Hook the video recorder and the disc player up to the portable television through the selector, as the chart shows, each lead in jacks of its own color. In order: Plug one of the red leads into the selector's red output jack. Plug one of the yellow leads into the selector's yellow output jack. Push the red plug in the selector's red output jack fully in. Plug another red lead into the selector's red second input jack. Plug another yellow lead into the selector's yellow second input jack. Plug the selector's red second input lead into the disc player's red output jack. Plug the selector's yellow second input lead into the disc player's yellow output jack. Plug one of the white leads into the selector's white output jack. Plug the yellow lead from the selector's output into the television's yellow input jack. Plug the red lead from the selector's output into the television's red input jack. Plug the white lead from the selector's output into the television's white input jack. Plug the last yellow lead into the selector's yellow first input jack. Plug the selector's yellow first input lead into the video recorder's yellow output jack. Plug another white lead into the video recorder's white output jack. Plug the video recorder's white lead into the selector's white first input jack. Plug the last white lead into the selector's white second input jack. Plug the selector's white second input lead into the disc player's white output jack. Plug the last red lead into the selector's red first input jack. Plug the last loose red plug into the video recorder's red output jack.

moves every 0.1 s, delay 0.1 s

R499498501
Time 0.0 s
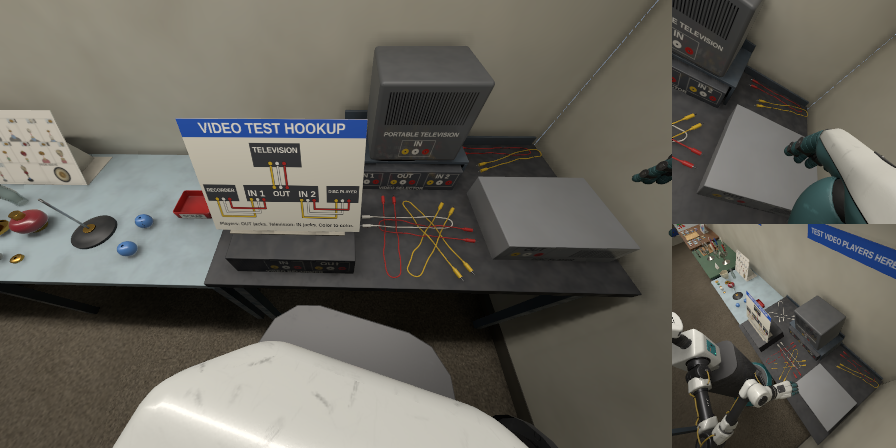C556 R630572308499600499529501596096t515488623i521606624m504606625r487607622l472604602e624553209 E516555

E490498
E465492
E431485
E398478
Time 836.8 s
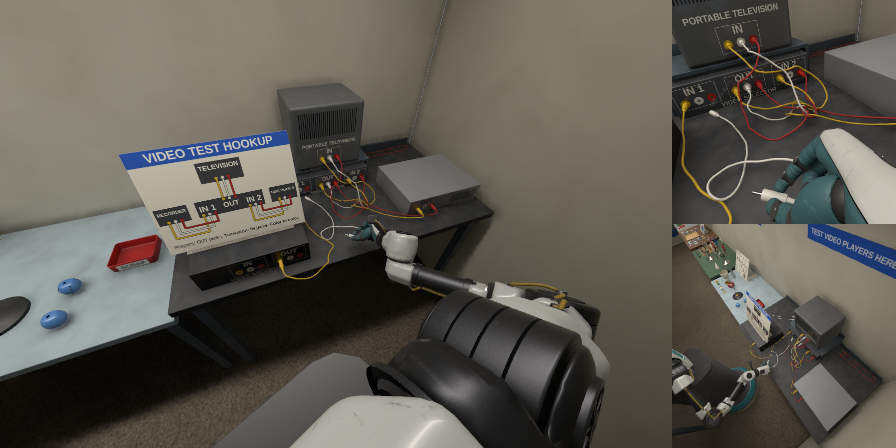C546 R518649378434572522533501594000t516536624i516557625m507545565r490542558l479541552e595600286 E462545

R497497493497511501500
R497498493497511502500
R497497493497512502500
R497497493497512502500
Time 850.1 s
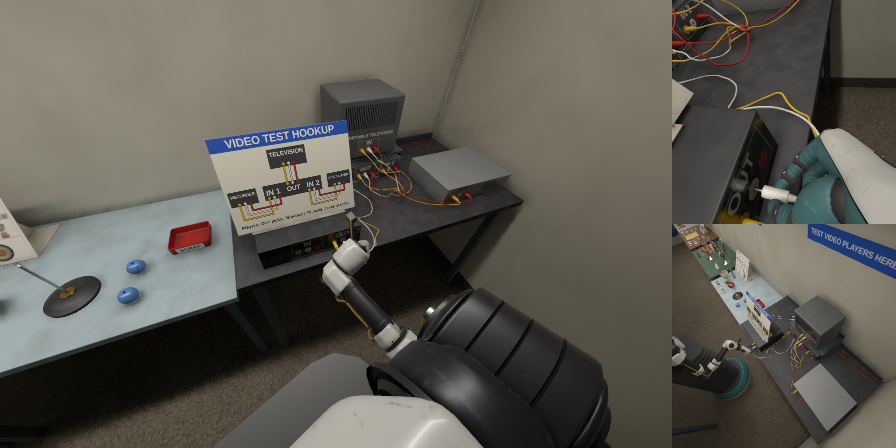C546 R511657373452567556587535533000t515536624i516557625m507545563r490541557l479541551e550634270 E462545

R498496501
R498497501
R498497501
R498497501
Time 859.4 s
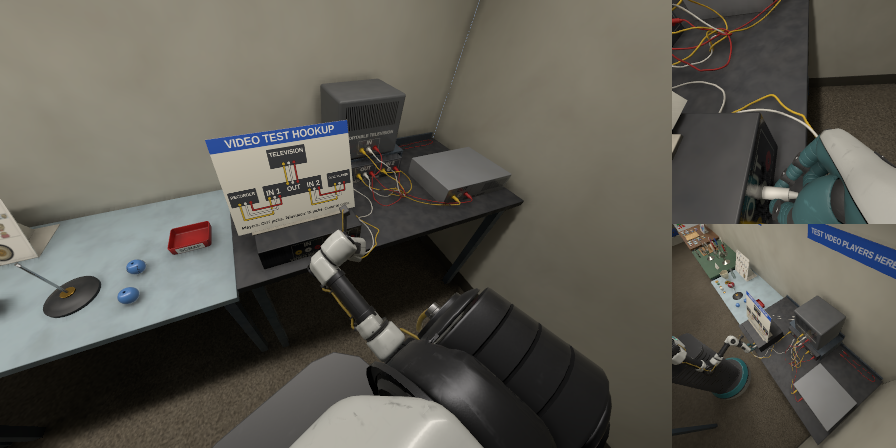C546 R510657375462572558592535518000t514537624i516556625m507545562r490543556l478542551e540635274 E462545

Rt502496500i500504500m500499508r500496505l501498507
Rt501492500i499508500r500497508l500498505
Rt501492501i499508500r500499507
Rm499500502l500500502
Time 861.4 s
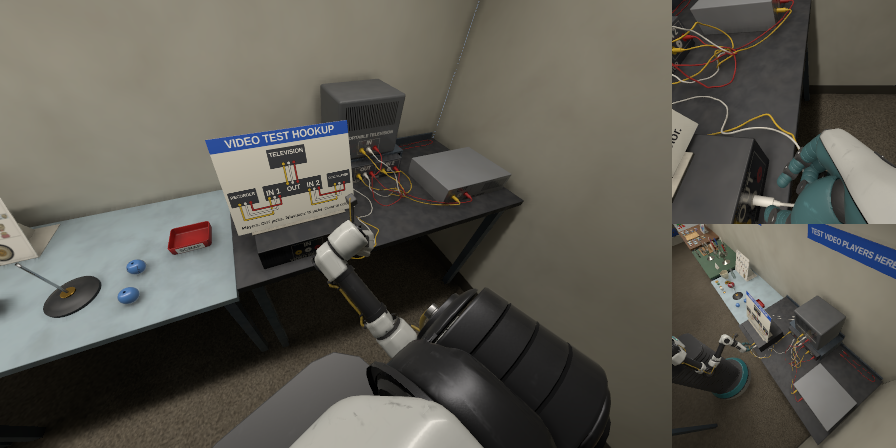C546 R513642369459573555591533524011t515529625i515565625m506544574r490540566l479539560e546634275 E462545

R495495499495481492500
R494496499495481492500
R494498498496480492500
R494498499496480492500
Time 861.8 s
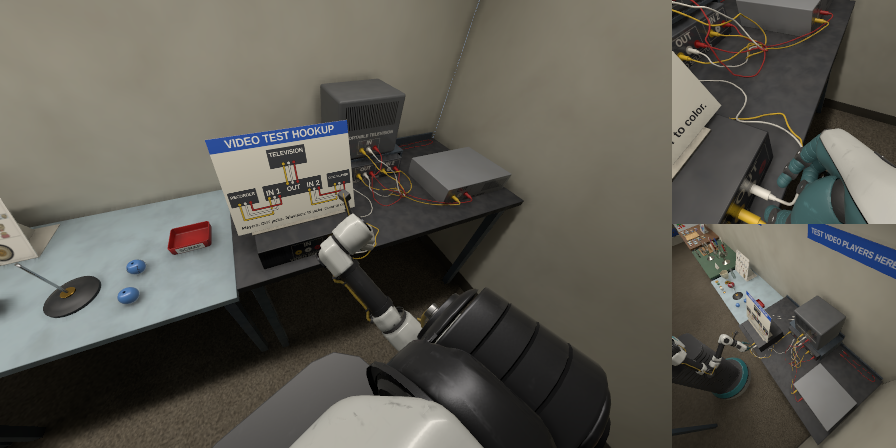C546 R511640368456582538586525545011t515529625i515565625m506544574r490540566l479539560e550632278 E462545

R494499499496481492500
R494498499496481492500
R494499498497481492500
R495499499497480492500
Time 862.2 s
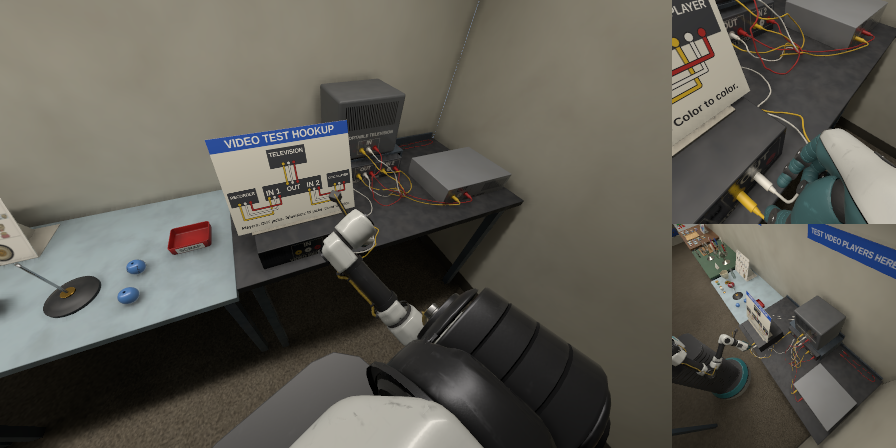C546 R509640367458588522573519565011t515529625i515565625m506544574r490540566l479539560e553631281 E462545

R496499498497480492500
R496498498497481492500
R496499497498481492500
R496498498498480492500
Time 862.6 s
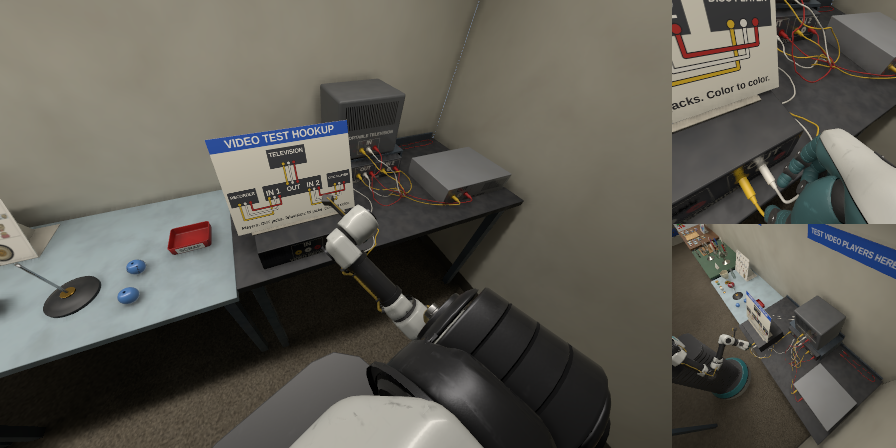C546 R508641366464593507555515582011t515529625i515565625m506544574r490540566l479539560e556629284 E462545

R496498498498480493500
R496498498498480493500
R497499497499481493500
R497499497499481492500
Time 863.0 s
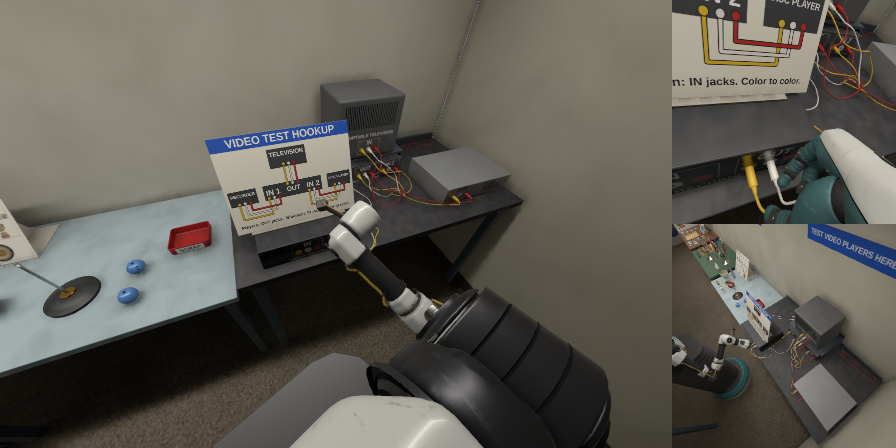C546 R507641365473596496532513594011t515529625i515565625m506544574r490540566l479539560e559627287 E462545

R498498497499480492500
R498498498499480493500
R499498498499480493500
R498498498500480493500
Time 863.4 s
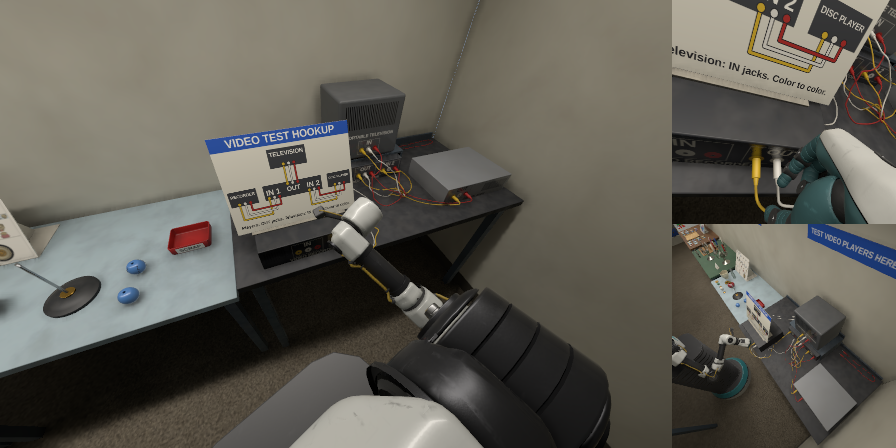C546 R507641363486598489507512599011t515529625i515565625m506544574r490540566l479539560e562625289 E462545

R498498498500480493500
R498498498500480493500
R499498498500480493500
R499498498500480494500
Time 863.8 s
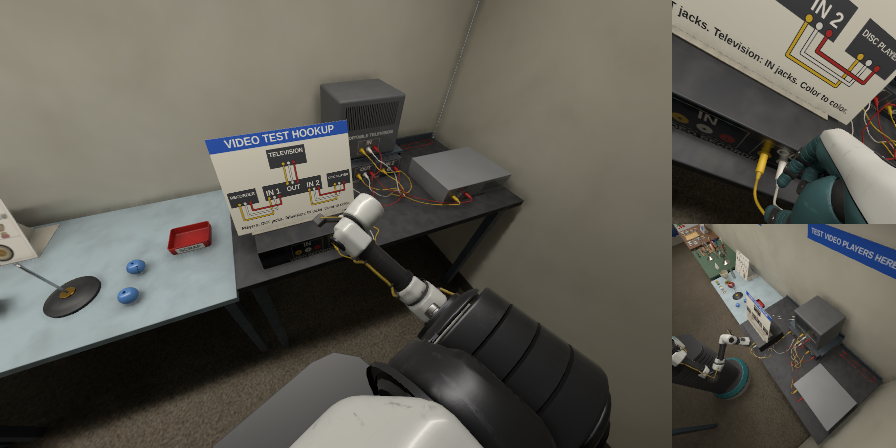C546 R508641363499599486480513597011t515529625i515565625m506544574r490540566l479539560e564623292 E462545

R500498499501480494500
R500498499501480494500
R500497499501480494500
R500497499501480494500
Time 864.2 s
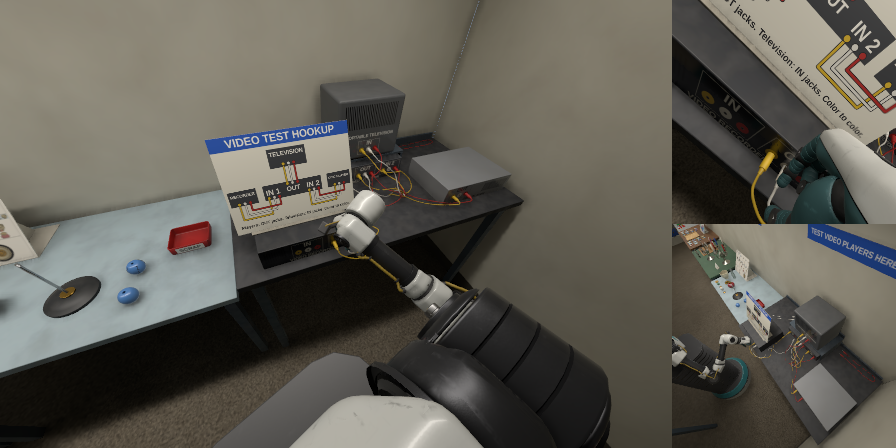C546 R508641362512599489455515588011t515529625i515565625m506544574r490540566l479539560e567620294 E462545

R500497499501480494500
R500497499502480494500
R499496499502480494500
R500496499502479495500
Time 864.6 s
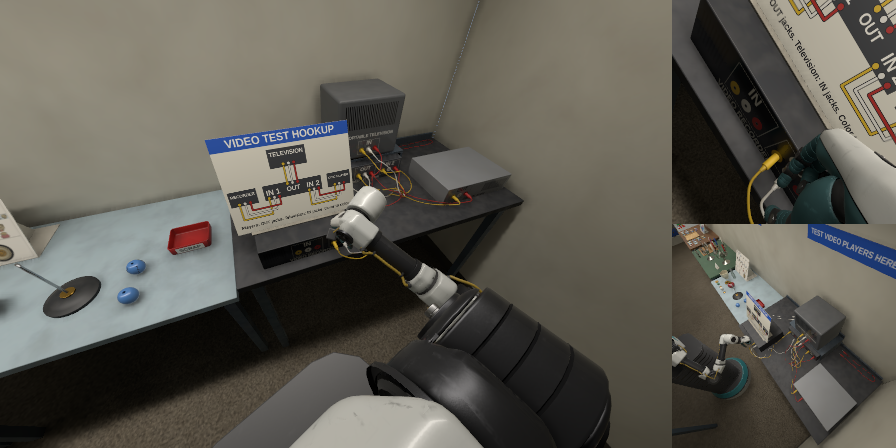C546 R509640363522597496434518573011t515529625i515565625m506544574r490540566l479539560e570618297 E462545

R500496500502479495500
R500497500502479495500
R499497500502480495500
R499496500502480495500
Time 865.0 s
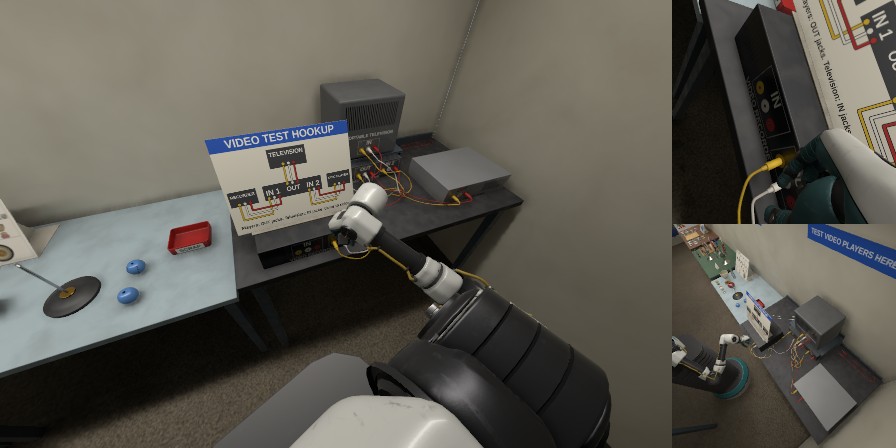C546 R510639363529596506417522552011t515529625i515565625m506544574r490540566l479539560e572614299 E462545

R499496500503480496500
R499496500503479496500
R500496500503479496500
R499496501503481496500
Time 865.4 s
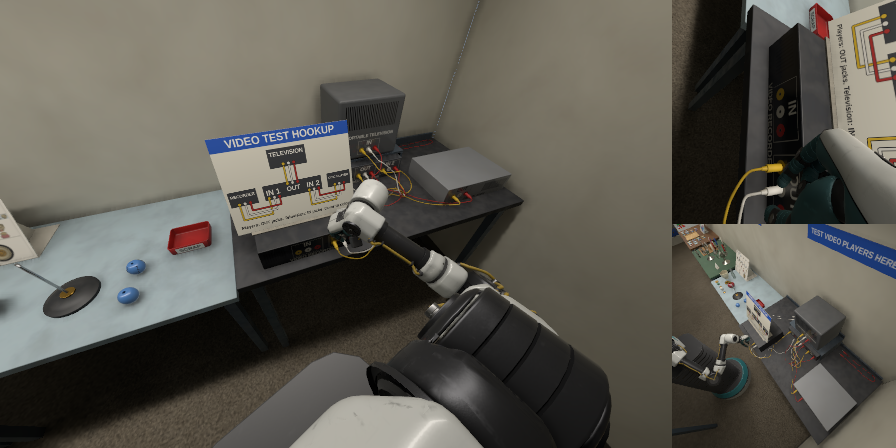C546 R510638364531593518407526527011t515529625i515565625m506544574r490540566l479539560e575611301 E462545

R499497501502487498500
hold
hold
hold
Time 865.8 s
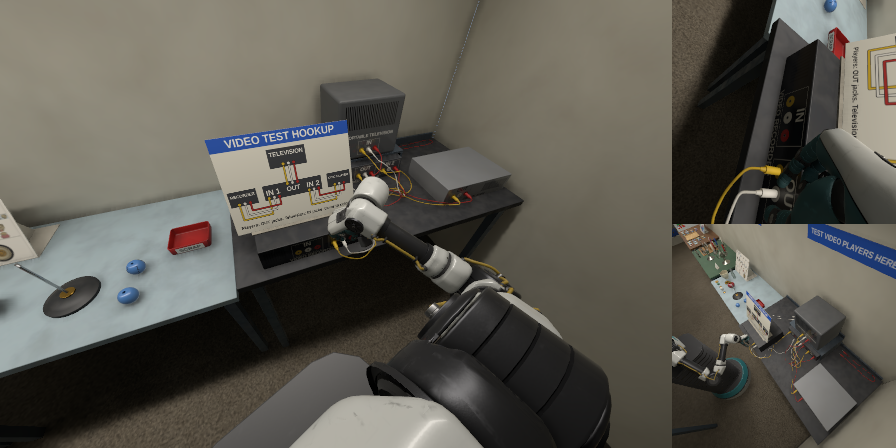C546 R510637364530592525405528513011t515529625i515565625m506544574r490540566l479539560e577609303 E462545

R499497499501492498500
R498495499503484497500
R497494500504479497500
R497495500504479497500
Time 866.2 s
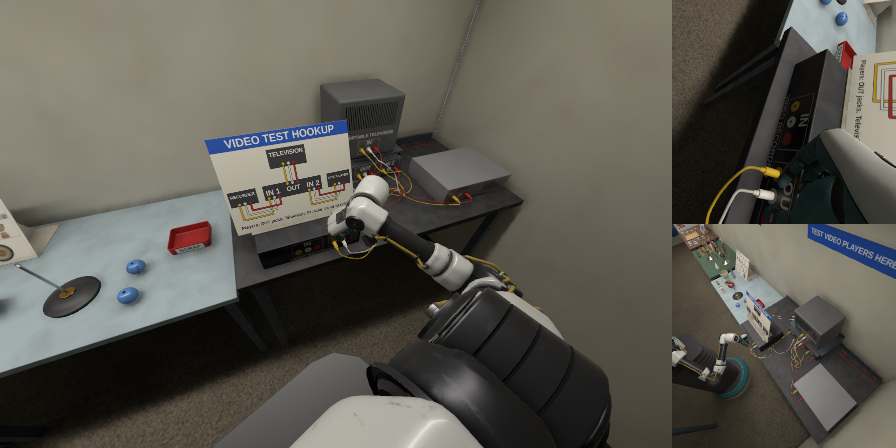C546 R510636365528590533405531498011t515529625i515565625m506544574r490540566l479539560e578607304 E462545

R497495500504480498500
R497495500504480498500
R497495500504479498500
R496494500504479498500
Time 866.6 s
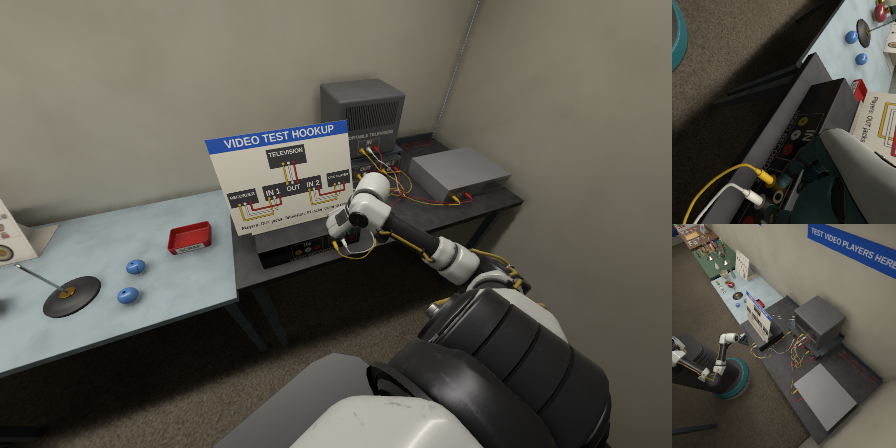C546 R509635365521587544409534476011t515529625i515565625m506544574r490540566l479539560e580604305 E462545

R496494500504479499500
R496494500504480499500
R497495500504482499500
R496495500504484499500
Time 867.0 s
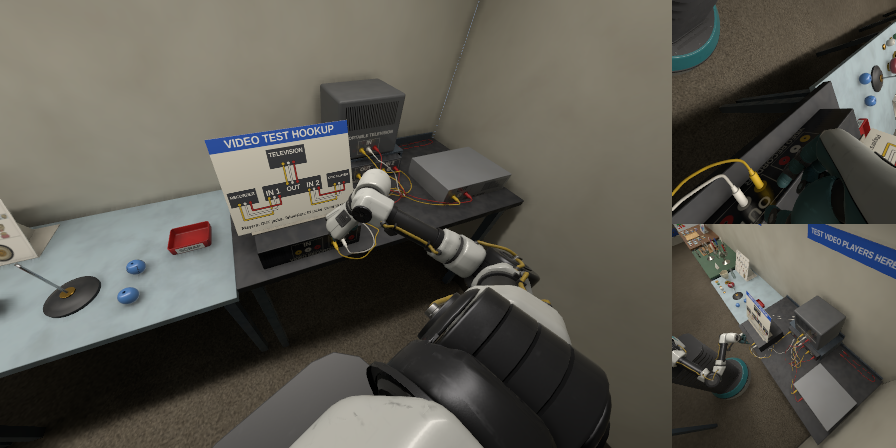C546 R507633366509584553420538453011t515529625i515565625m506544574r490540566l479539560e582599308 E462545

R496496499503488500500
R496497499502492500500
R498498499501496500500
R499498499500498500500
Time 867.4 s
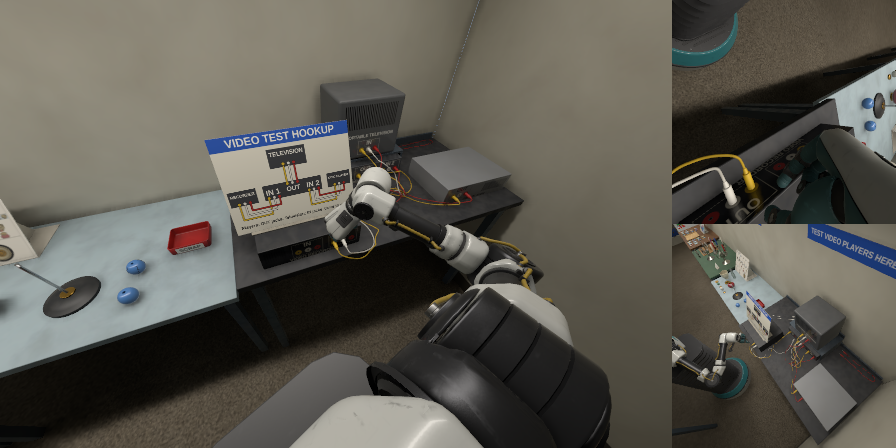C546 R506632366501582557428540443011t515529625i515565625m506544574r490540566l479539560e583597309 E462545

hold
hold
hold
B501498500
B503491500
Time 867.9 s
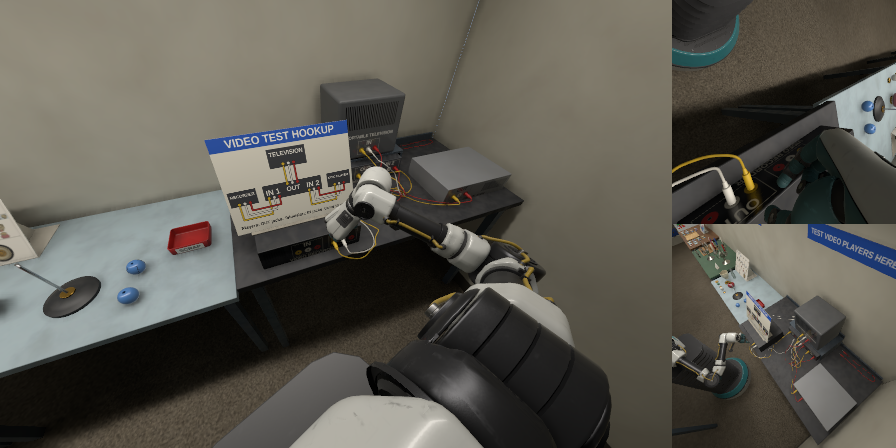C546 R506631366500582557428540443011t515529625i515565625m506544574r490540566l479539560e583596309 E462545

B507481499
B510471499
B514462499
R500501503 B517454499
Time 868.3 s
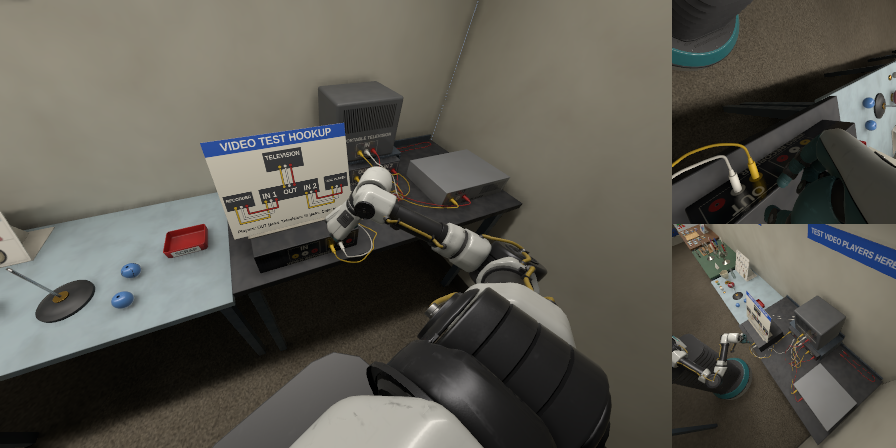C546 R507631367500582557429540443011t515529625i515565625m506544574r490540566l479539560e585596311 E462545

B519446498
B520442498
B522437498
B524436498
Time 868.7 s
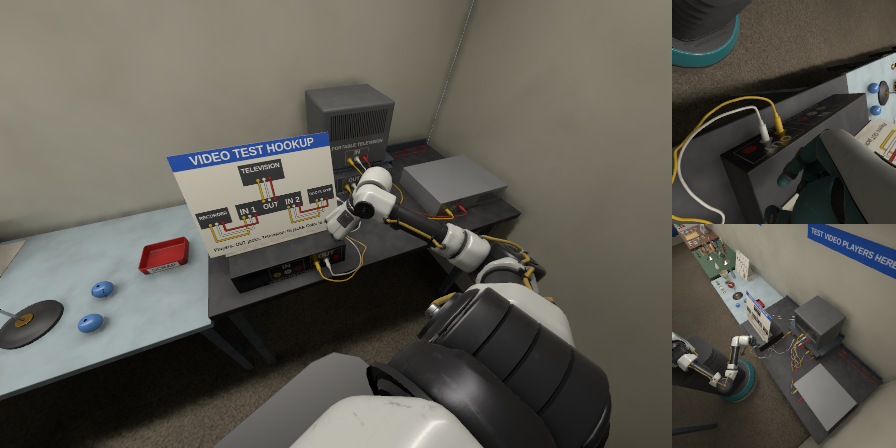C546 R507632367500582557428540443011t515529625i515565625m506544574r490540566l479539560e584596309 E462545

B524435498
B523436499
B521440499
B520444499
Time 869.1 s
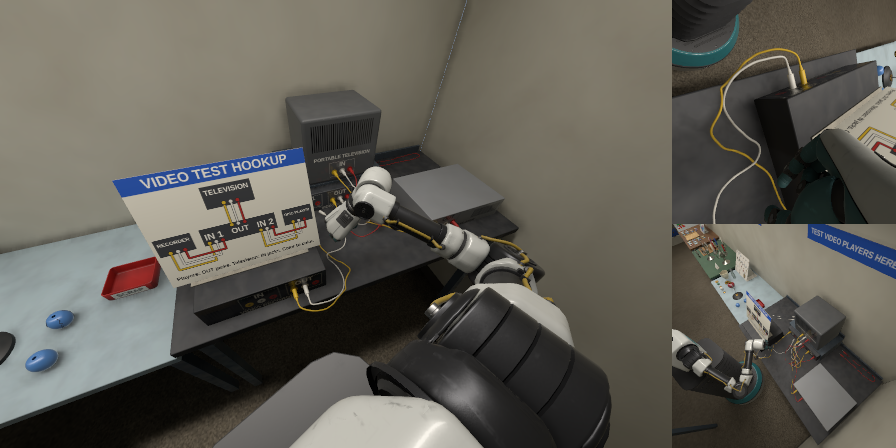C546 R506632366500582557428540443011t515529625i515565625m506544574r490540566l479539560e585597311 E462545

B517452498
B515459498
B512468499
B508477500
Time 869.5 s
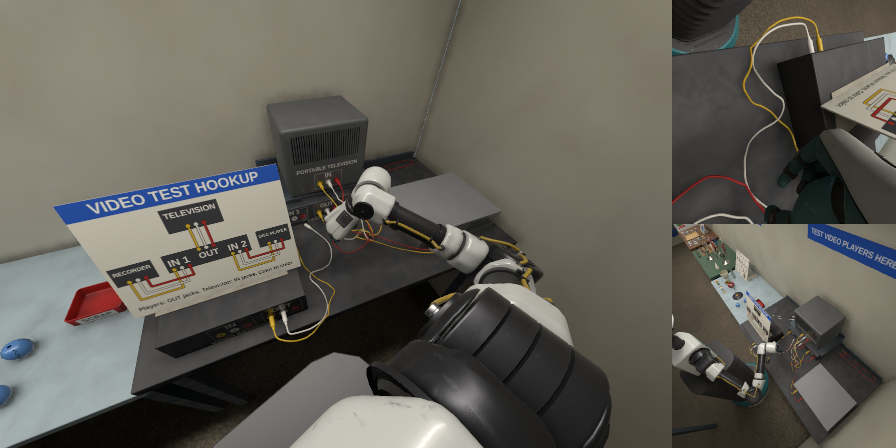C546 R506632365500582557428540443011t515529625i515565625m506544574r490540566l479539560e582597308 E462545

B504487500
hold
hold
hold
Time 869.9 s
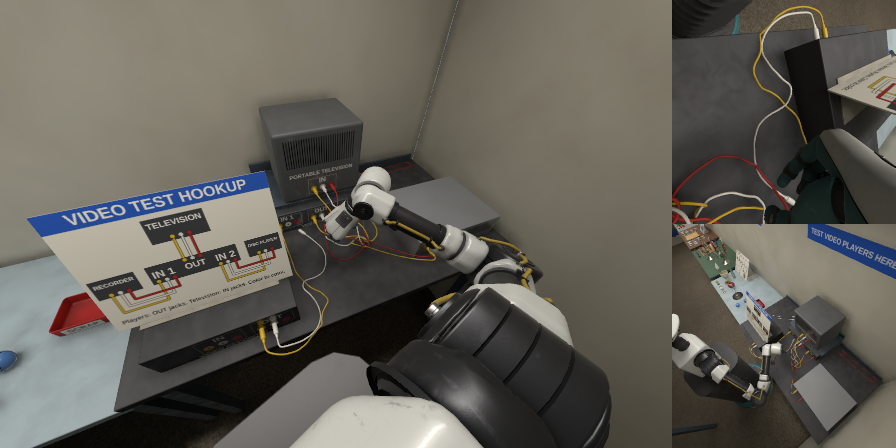C546 R505632365500582557428540443011t515529625i515565625m506544574r490540566l479539560e582597307 E462545

hold
hold
hold
hold
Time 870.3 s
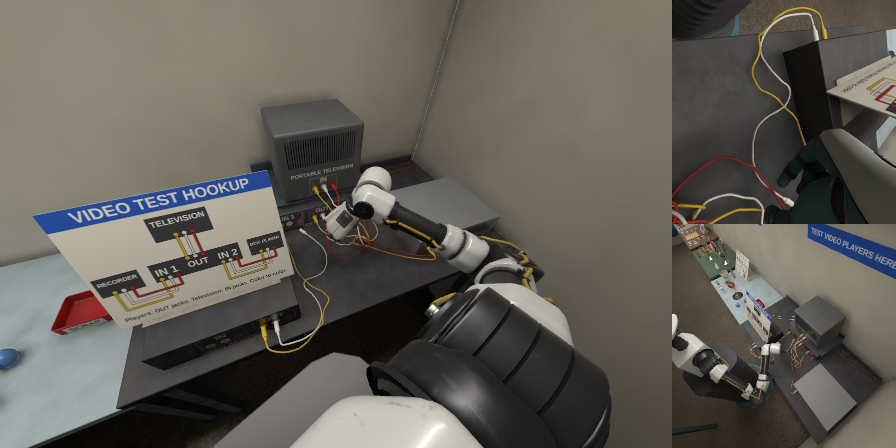C546 R506632366500582557428540443011t515529625i515565625m506544574r490540566l479539560e583597309 E462545

hold
hold
R494501501501499501500
R489503504501499502500
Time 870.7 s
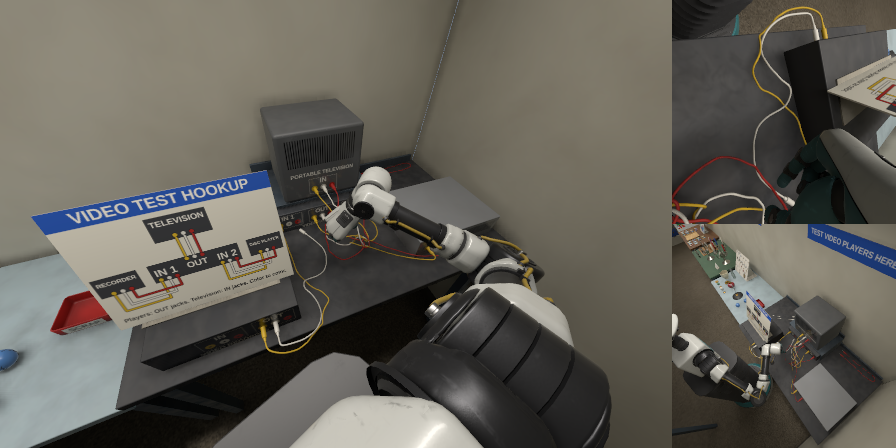C546 R506632366500582557428540443011t515529625i515565625m506544574r490540566l479539560e583597309 E462545

R483505506501498503500
R480505508502498504500
R477506509503497505500
R476507509503497505500
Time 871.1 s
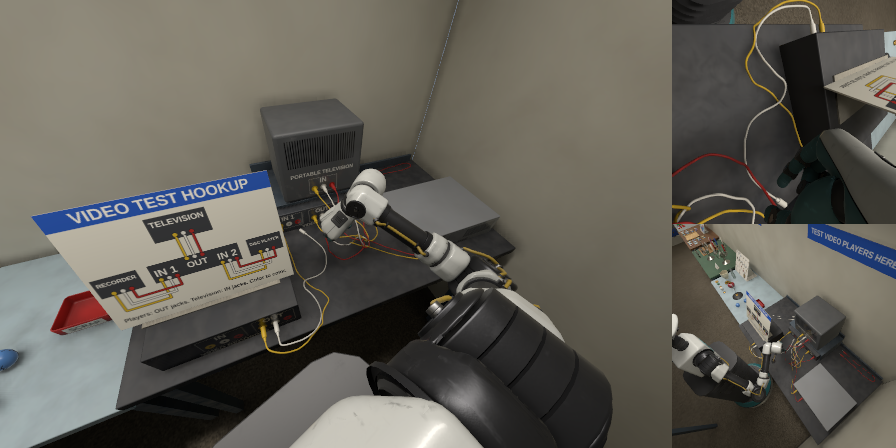C546 R501634368495581558428538441011t515529625i515565625m506544574r490540566l479539560e574607307 E462545

R475508509503497505500
R475508508503497505500
R475508509503497506500
R477509511503497506500
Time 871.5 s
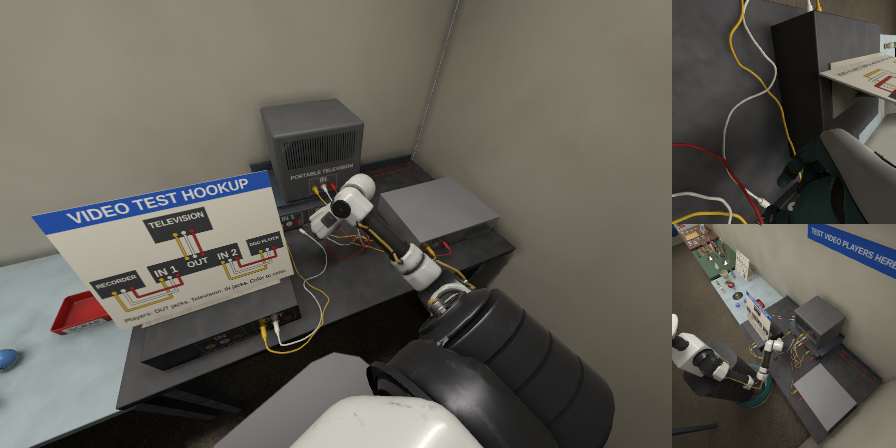C546 R491637373487578561428535440011t515529625i515565625m506544574r490540566l479539560e560617305 E462545

R478510512502497506500
R479511513502497506500
R481512513501498506500
R482514514501498506500
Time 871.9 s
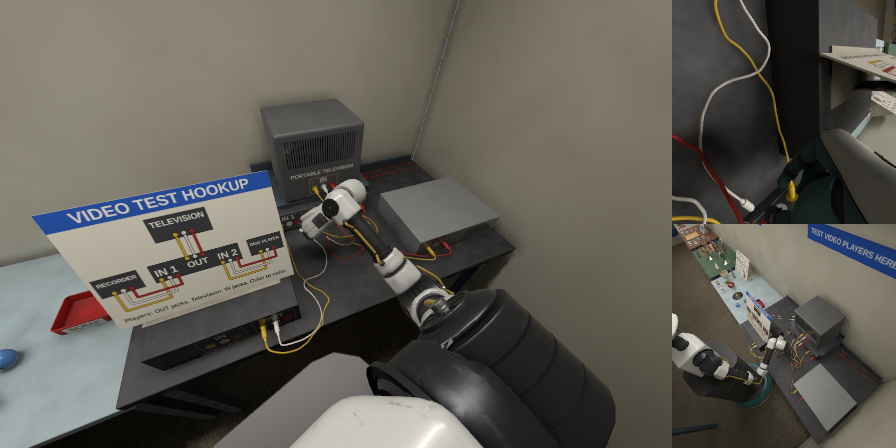C546 R482642378478575562428530438011t515529625i515565625m506544574r490540566l479539560e550621304 E462545

R484515514501498507500
R486516514501497507500
R487517515501497507500
R488517516501497506500
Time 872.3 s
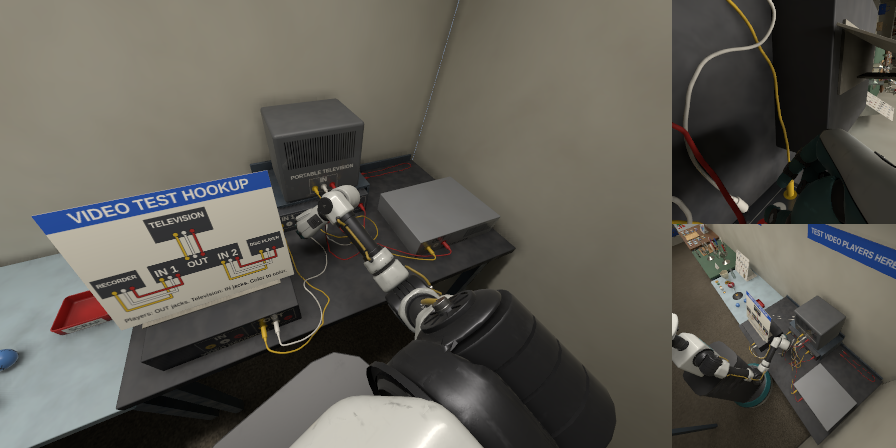C546 R475648384470573562428524436011t515529625i515565625m506544574r490540566l479539560e544622305 E462545

R490515516500497505500
R493512514500496504500
R496509511500497503500
R498506507501498502500
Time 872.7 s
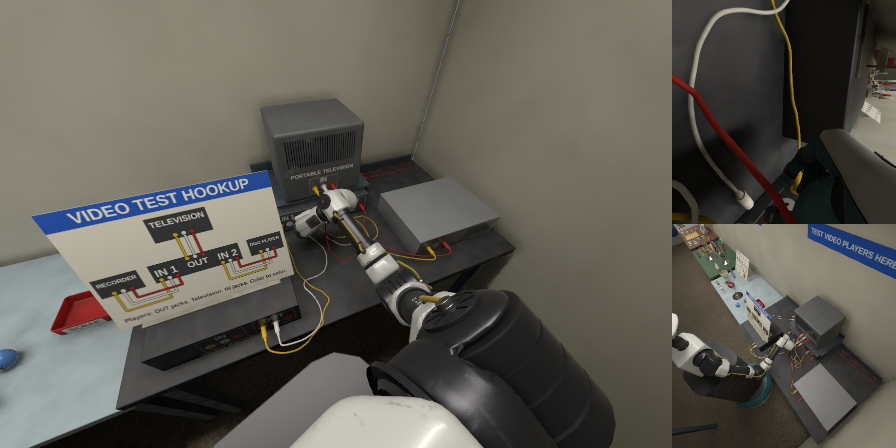C546 R470655390462570560429519432011t515529625i515565625m506544574r490540566l479539560e538620309 E462545

R499502503
hold
hold
hold
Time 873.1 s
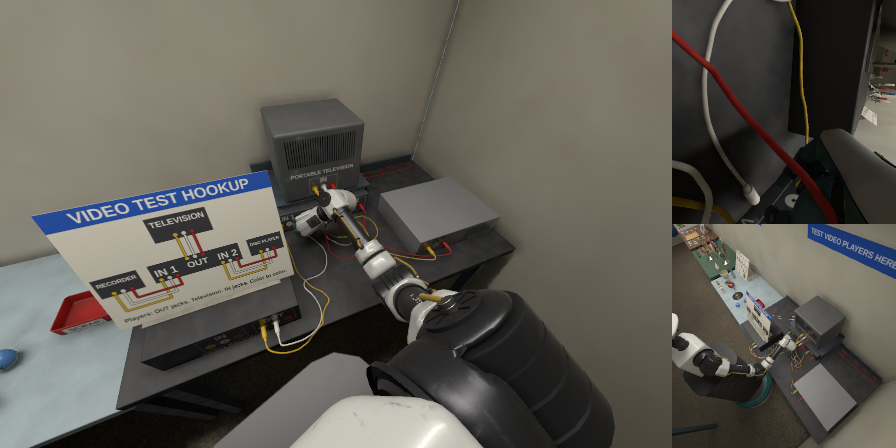C546 R470657393459569560430518431011t515529625i515565625m506544574r490540566l479539560e537619310 E462545

hold
hold
R501499498
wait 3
R500500501499500502500
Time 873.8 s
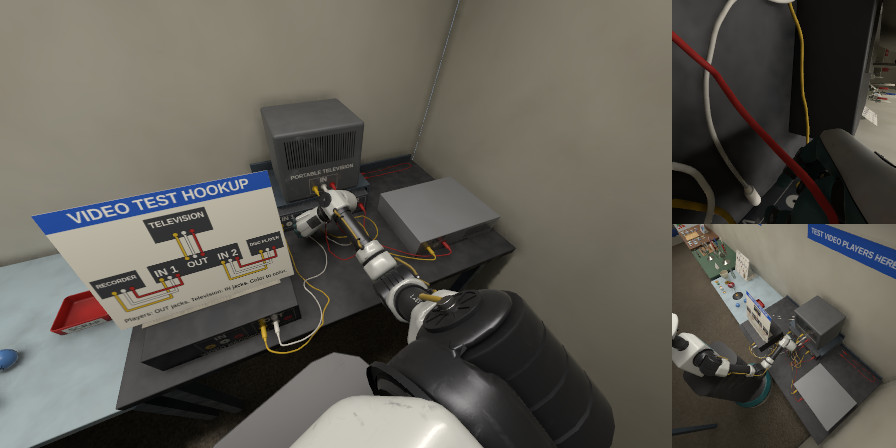C546 R470657393459569560430518431011t515529625i515565625m506544574r490540566l479539560e537619310 E462545

R500503503498500504500
R501507506497500505500
R501510506496500506500
R502511505497500506500
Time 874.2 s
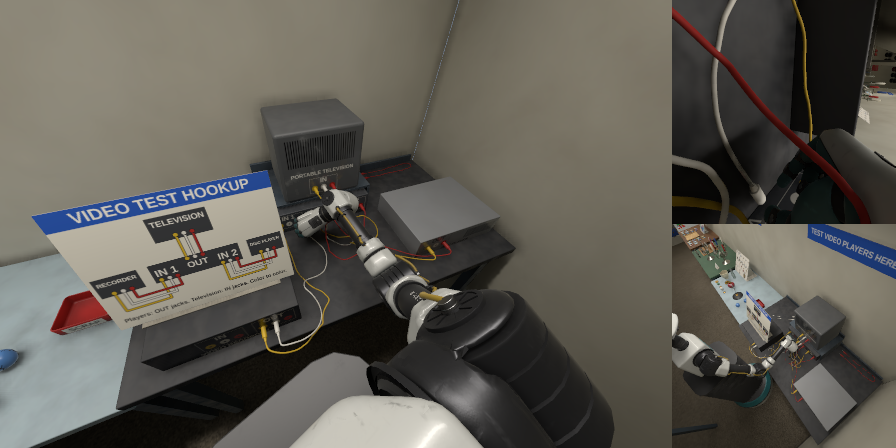C546 R470660394456569558429513431011t515529625i515565625m506544574r490540566l479539560e537618312 E462545

R501511503498500504500
R501509501499500502500
R500505500
R500501499
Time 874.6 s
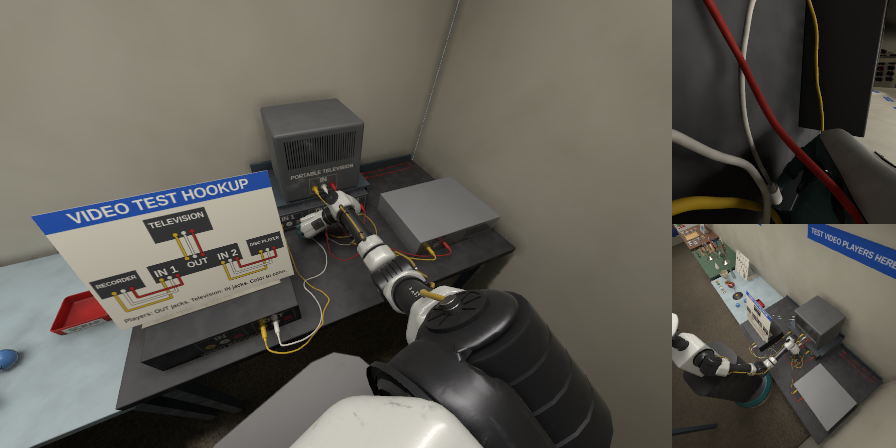C546 R470664396452568556429507430011t515529625i515565625m506544574r490540566l479539560e536616314 E462545

hold
Rt499500500
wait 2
Rt500506500i500496500
hold
Rt500506500i500495500
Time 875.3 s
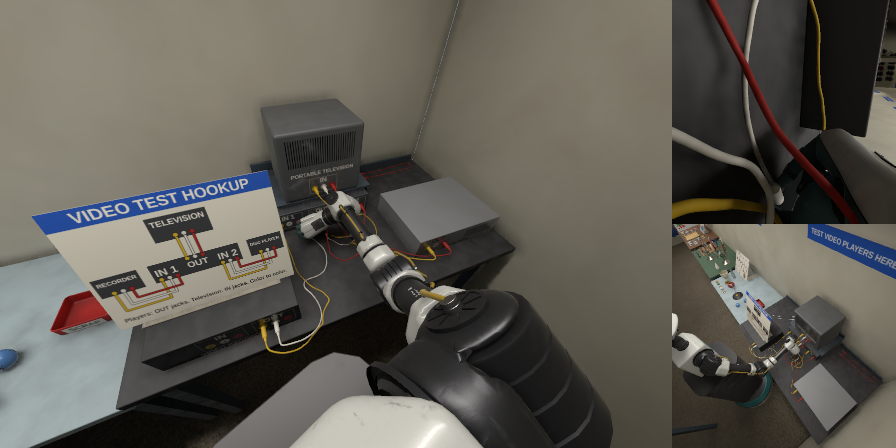C546 R470665396452568556429507430009t515530625i515564625m506544574r490540566l479539560e535616314 E462545

Rt500505500i501494500
Rt500505500i501494500
Rt500502499i500496499
Rt501505498i501493498l500500499
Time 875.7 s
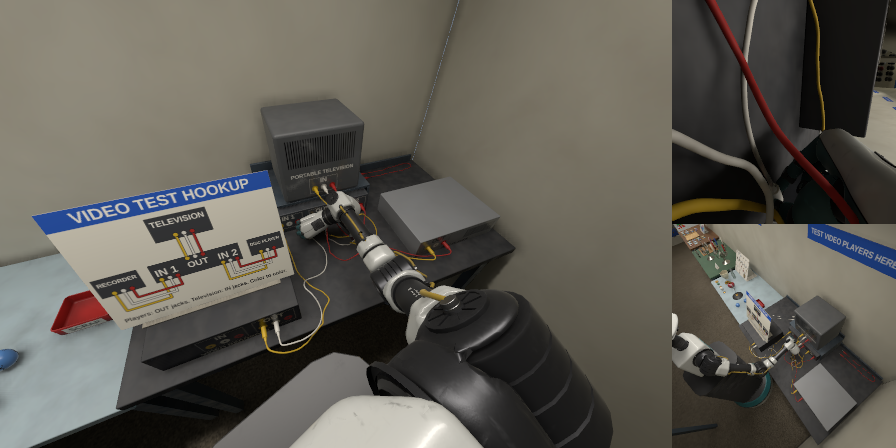C546 R470665396452568556429507430001t515536625i515560626m506544574r490540566l479539560e535616314 E462545

Rt501510496i502489496m500500497r500500497l500500498
Rt502513496i503486495l501500497
Rm500500497r500500497
Ri502486495m500500497r500500497l501501497
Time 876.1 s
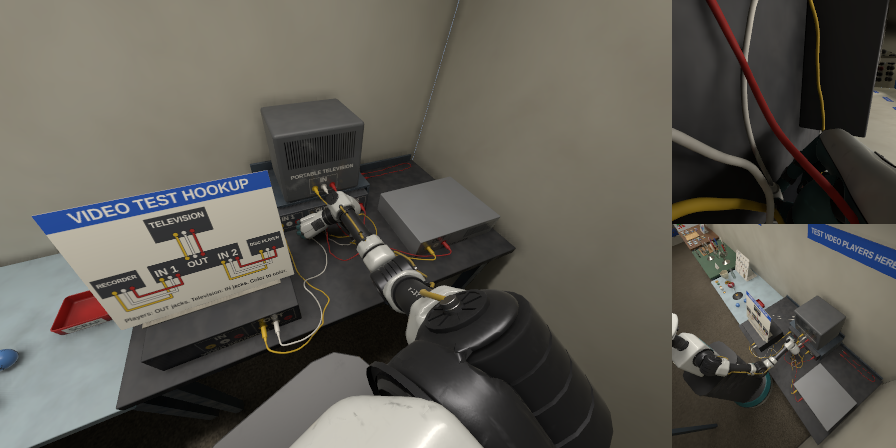C546 R470665396452568556429507430000t515537624i516559626m506544572r490540564l479539558e535616314 E462545

Rt501512496m500500497r500500497
Rm500500497r500500497l500500498
Rm500500497r500500497l500500498
hold
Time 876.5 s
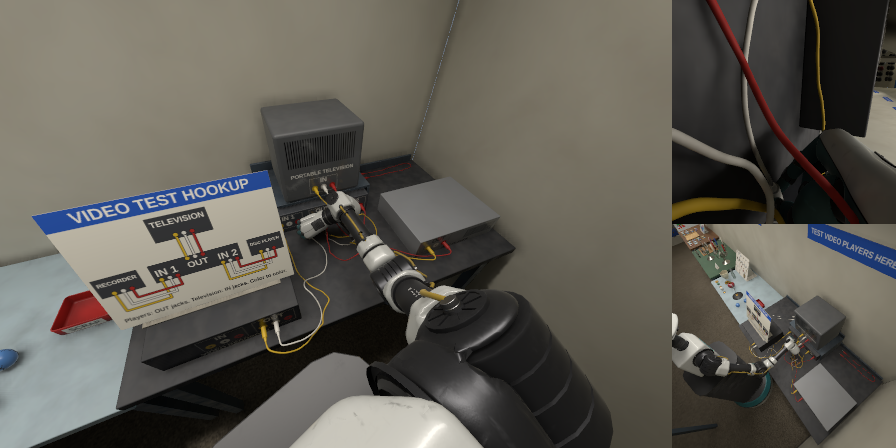C546 R470665396452568556429507430000t514538624i516559626m506544568r491540560l479539554e535616314 E462545

Rt502512496m500500497r500501498l500501498
hold
Rm500500497
Rm500501498r499501499l500501499
hold
R501498498
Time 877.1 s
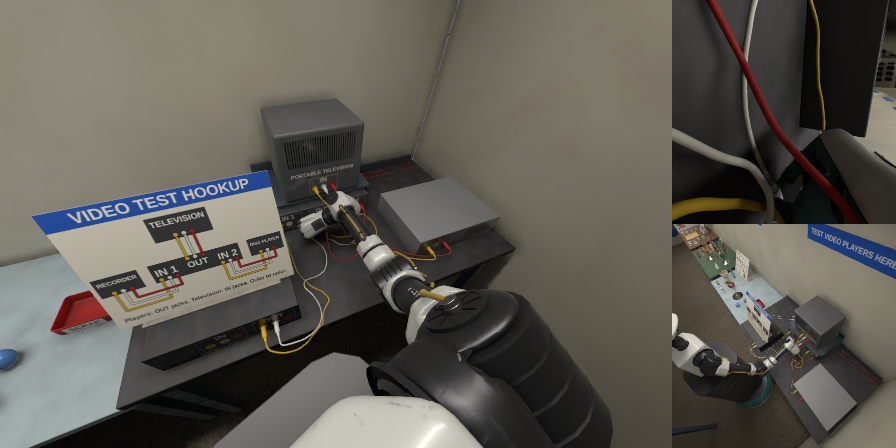C546 R470665396452568556429507430000t515538624i516559626m507545563r490541557l479541552e535616314 E462545

R501497497r500501499l500501499
R501496497
R500495497t502508497i502490497r500502499
R500493496t501505498i501494498r500501500l500500501
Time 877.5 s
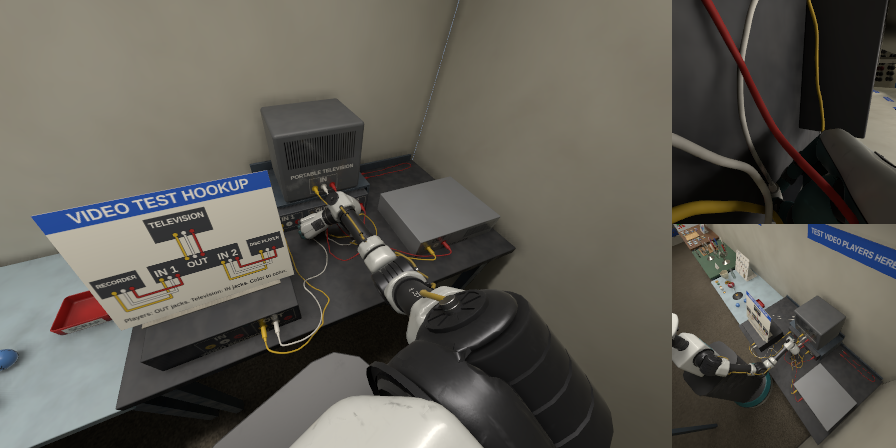C546 R471664395452568556429507430000t515538624i516559626m507545563r490542556l478542551e536616314 E462545

R500493495m500499502r500500501l500499502
R500492495r500500502
R499492495m500499502r500500502l501499501
R499492496
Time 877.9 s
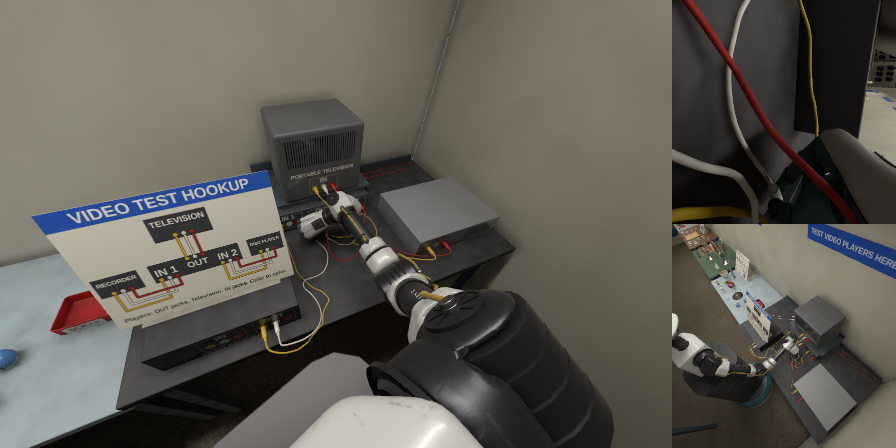C546 R471662394452568556429507430000t515537624i516559626m507544565r490542558l478541552e538617313 E462545

R500493496
R500495497
hold
hold
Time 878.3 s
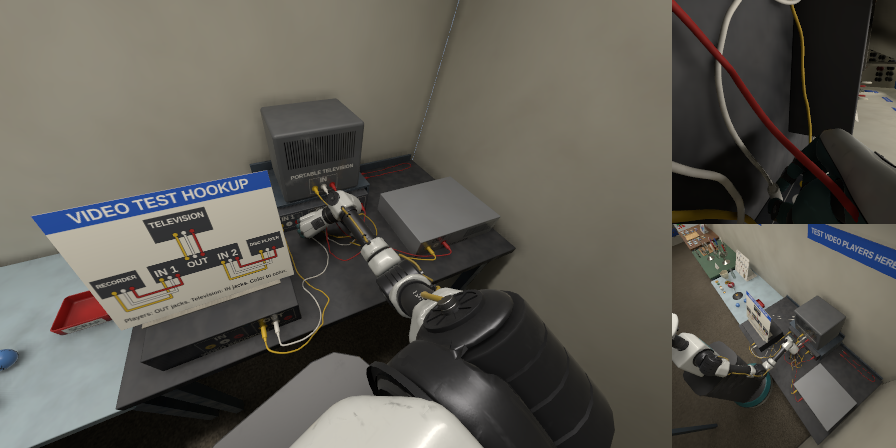C546 R471660393452568556429507430000t515537624i516559626m507544565r490542558l479541553e539617312 E462545

hold
R499497498500502500500
R498496497499504501500
R496495496499505501500
R495494495498506501500
